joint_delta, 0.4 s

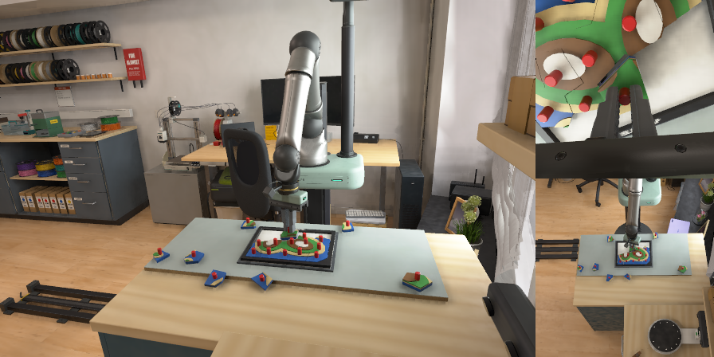R joints -7 37 -10 116 13 28 9, 497 -13 64, 0 0 -100, -37 -93 0, 10. Torso joints 594. Base. Camera 1441 170 544, -92 -24 -31, -23 97 -6

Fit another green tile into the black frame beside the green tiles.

R504515505499504486497490 B500500500
